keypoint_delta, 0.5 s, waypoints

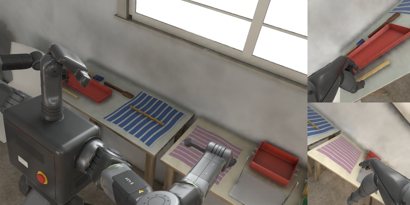R 275 816 611, 0 100 0, 58 0 82, 96, tips 15 -12 123, 21 106 124, 4 106 125, -13 107 122, -28 104 102. L -438 931 1232, 1 100 1, -58 1 -82, 15, tips 15 -26 124, 15 -68 125, 7 -43 74, -10 -40 66, -21 -39 60. Base. Camera 1757, 4 64 77, 100 -7 0

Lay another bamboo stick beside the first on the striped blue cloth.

R500500500 L501530502503500505499500497t500500500i500500500m500500500r500500499l500500500 B500500500
